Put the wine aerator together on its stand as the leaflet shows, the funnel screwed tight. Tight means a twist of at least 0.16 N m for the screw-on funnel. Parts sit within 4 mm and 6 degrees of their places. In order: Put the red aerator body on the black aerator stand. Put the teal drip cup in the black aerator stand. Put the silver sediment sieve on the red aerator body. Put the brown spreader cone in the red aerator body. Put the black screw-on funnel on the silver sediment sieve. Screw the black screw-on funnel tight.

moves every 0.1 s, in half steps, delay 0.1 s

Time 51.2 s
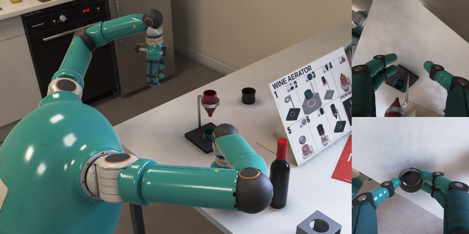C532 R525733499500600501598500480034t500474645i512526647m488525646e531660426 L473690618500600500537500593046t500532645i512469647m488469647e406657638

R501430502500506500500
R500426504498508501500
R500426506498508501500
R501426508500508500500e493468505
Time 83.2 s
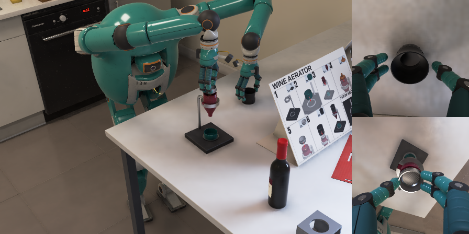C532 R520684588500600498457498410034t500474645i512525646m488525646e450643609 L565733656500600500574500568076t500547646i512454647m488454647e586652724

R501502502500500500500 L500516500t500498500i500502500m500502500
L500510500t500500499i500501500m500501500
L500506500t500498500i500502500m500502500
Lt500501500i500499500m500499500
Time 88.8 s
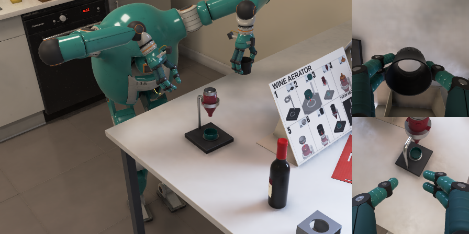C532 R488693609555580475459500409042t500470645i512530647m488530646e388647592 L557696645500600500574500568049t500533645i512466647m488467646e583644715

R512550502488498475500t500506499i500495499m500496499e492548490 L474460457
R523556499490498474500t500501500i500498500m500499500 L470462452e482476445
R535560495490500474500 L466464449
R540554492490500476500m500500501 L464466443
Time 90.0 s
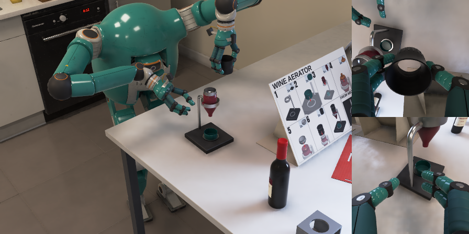C532 R500716607579550465460501408038t500472645i512527647m488527647e391677588 L534678610500600500574500568049t500533645i512466647m488467646e566634676

L458500437
L459498441
L462498444
L471502454
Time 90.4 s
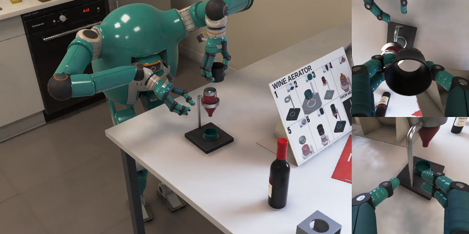C532 R500716607579550465460501408038t500472645i512527647m488527647e391678588 L525678596500600501574500568049t500533645i512466647m488467646e554634664

L478508468
L487512479
L493514488
L498512494
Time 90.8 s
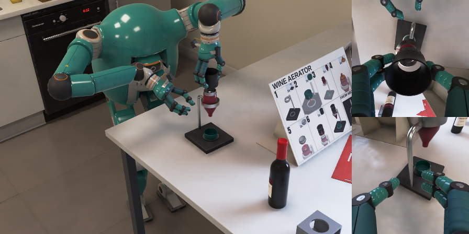C532 R500716607579550465460501408038t500472645i512527647m488527647e391678588 L520679589500600500574500568049t500533645i512466647m488467646e547635657

L499506498
hold
hold
R502500499m500499500
R506502498
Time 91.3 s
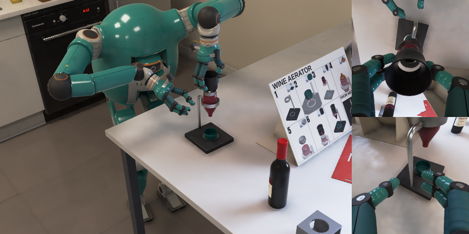C532 R500716607579550465460501408038t500472645i512527647m488527647e391678588 L520681588500600500574500568049t500533645i512466647m488467646e546636656

R509504496t500504499i500497499m500496499
R513508495t500503500i500497500m500497500
R517512493i500498500m500497500
R520514490t500502500i500498500m500498500
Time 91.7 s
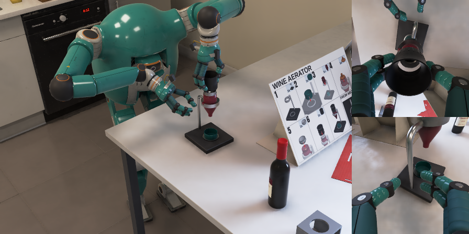C532 R502717606579550465460501408033t500475645i512525646m488524646e392678588 L520681588500600500574500568049t500533645i512466647m488467646e546636656

R520514490
R520512490498500501500t500506499i500495499m500495499
R519510493t500500501i500499500m500499500
R515508494t500503500i500498500m500497500
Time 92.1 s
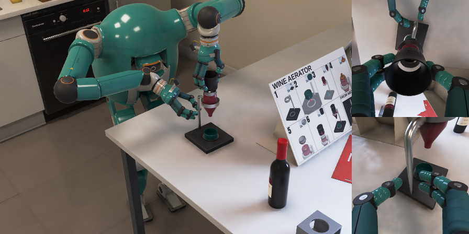C532 R507720604579550465460500408026t500478645i512522646m488521646e395681588 L520681588500600500574500568049t500533645i512466647m488467646e546636656

R509506494t500500501i500499501m500500501
R505504496t500504499i500498500m500498500e504494499
Rt500499500i500499500m500501500
hold
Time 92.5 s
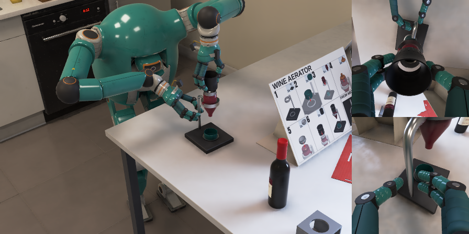C532 R509721603579550465460500408023t500480645i512521646m488520647e397681587 L520681588500600500574500568049t500533645i512466647m488467646e546636656

Rm500501500
hold
Rt500504500i500496500m500496500
Rm500495500
Rt500504500i500496500m500495500
Rt500504500i500496500m500495500
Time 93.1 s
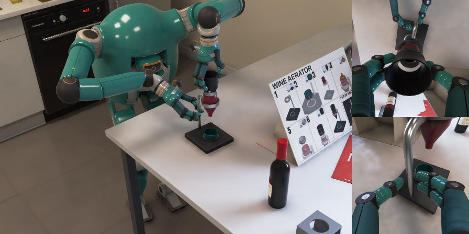C532 R509721603579550465460500408019t500481645i512518646m488518647e397681587 L520681588500600500574500568049t500533645i512466647m488467646e546636656

Rt500504500i500496500m500495500
Rt500504500i500496500m500495500
Rt500504500i500496500m500495500
Rt500504500i500495500m500495500
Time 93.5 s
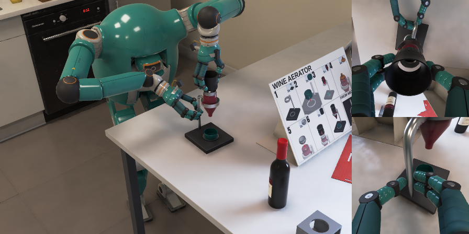C532 R508721603579550465460500408010t500486645i512513646m488512647e397681587 L520681588500600500574500568049t500533645i512466647m488467646e546636656

Rt500504500i500495500m500495500
Rt500499500i500495500m500500499
Rt500503499i500498499m500497499
Rt500508496i500495497m500493497
Rt500513494i500492496m500490496
Rt500513494i500491496m500490496
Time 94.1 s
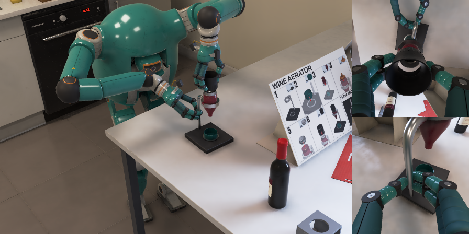C532 R509721603579550465460500408004t500489645i512510646m488509647e397681587 L520681588500600500574500568049t500533645i512466647m488467646e546636656

Rm500490496
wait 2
L500502500
hold
L502506499
L502508499
L502512499
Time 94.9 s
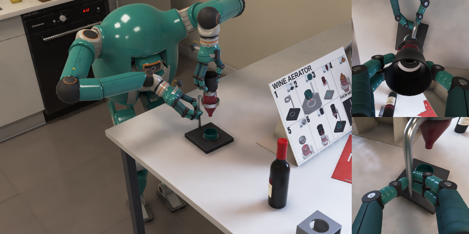C532 R509721603579550465460500408003t500489645i512510646m488509647e397681587 L520681588500600500574500568049t500533645i512466647m488467646e547636656

L500514500
L500512500
L500510500
hold
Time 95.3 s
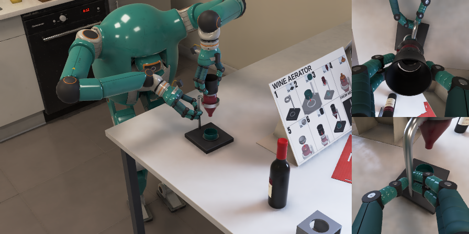C532 R509721603579550465460500408003t500489645i512510646m488509647e397681587 L520684588500600500574500568049t500533645i512466647m488467646e548638656

L500504500
hold
hold
hold
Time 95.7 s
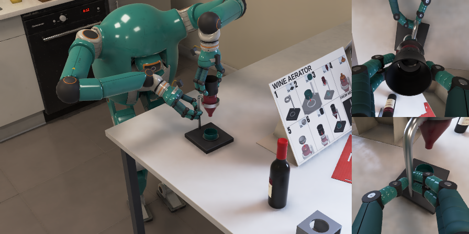C532 R509721603579550465460500408003t500489645i512510646m488509647e397681587 L520685588500600500574500568049t500533645i512466647m488467646e548638656

hold
L501502502
L501504502
L500506500
L498506501
L498506501
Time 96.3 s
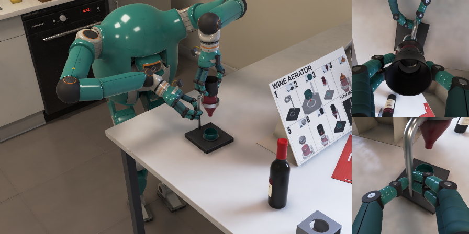C532 R509721603579550465460500408003t500489645i512510646m488509646e397681587 L520686588500600500574500568049t500533645i512466647m488467646e548638656

L500504500
L500506500
hold
L500506500
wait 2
L500506500502514499500
L500506500502530499500
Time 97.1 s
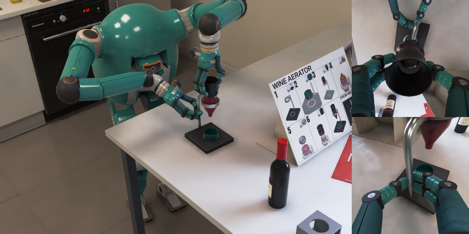C532 R509721603579550465460500408003t500489645i512510646m488509647e397681587 L520686588500600500574500567049t500533645i512467646m488467646e548639656

L500506500500536500500
L502506499500536500500
L502506499500536500500
L500506500502536499500
